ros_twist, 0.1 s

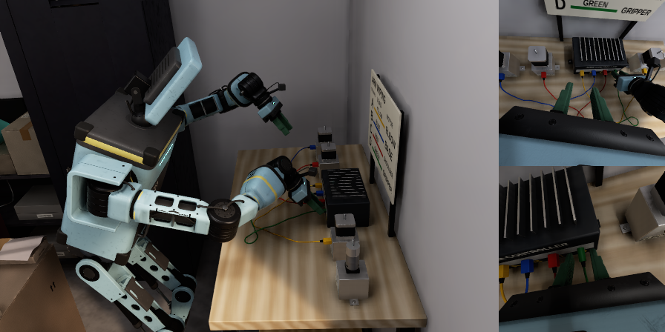R 655 41 64, 64 3 -77, 6 -100 1, 30. L 542 246 270, 60 -14 -79, -21 -98 1, 34. Base. Camera 642 -1242 938, -15 87 -48, 99 12 -8

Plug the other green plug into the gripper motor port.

right_twist: {linear: {x: -0.041, y: -0.004, z: 0.041}, angular: {x: 0.00, y: 0.00, z: 0.26}}
right_gripper: {position: 0.030}
left_twist: {linear: {x: 0.000, y: 0.000, z: 0.000}, angular: {x: 0.00, y: 0.00, z: 0.00}}
left_gripper: {position: 0.034}
cmd_vel: {linear: {x: 0.000, y: 0.000}, angular: {z: 0.00}}
